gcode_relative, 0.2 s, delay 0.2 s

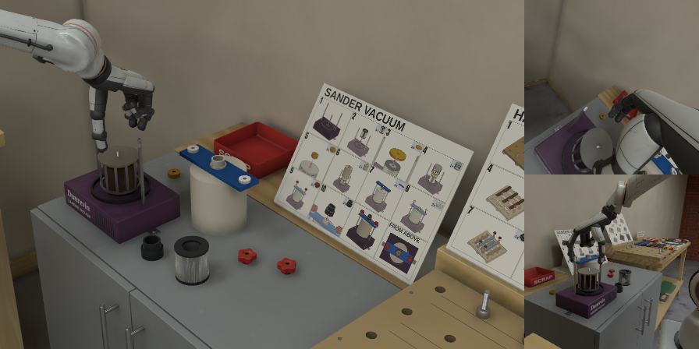R 514 -173 200, 1 0 -100, 100 8 1, 99, tips 21 6 177, 34 126 178, 9 126 178, -14 57 94, -30 55 85. Base. Camera -686 -1413 1114, 70 50 -51, 59 -81 1

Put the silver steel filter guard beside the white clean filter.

G91 G1 X-0.1 Y-0.2 Z-4.7 A0.0 B0.2 C0.3 S98.7
